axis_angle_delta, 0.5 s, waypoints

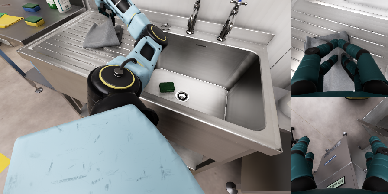R 418 -242 1033, 0 0 -100, 0 100 0, 112, tips 19 -66 131, 19 66 131, -19 66 131, -19 -66 131. L 163 837 1026, 21 63 -74, 90 -42 -10, 0, tips 19 2 132, 19 -8 133, -19 -9 132, -19 7 133. Camera 78 71 1301, 20 56 -80, 94 -34 0

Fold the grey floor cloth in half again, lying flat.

right position: 0.0 0.0 0.0; rotation: 0.90 0.06 -0.43 0.1; thumb: 0.0 0.0 0.0; index: 0.0 0.0 0.0; middle: 0.0 0.0 0.0; ring: 0.0 0.0 0.0
left position: 1.3 0.3 -0.6; rotation: 0.50 0.75 0.44 2.5; thumb: 0.0 -1.5 -0.8; index: 0.0 2.3 -1.3; middle: 0.0 2.3 -1.3; ring: 0.0 -2.5 -1.4
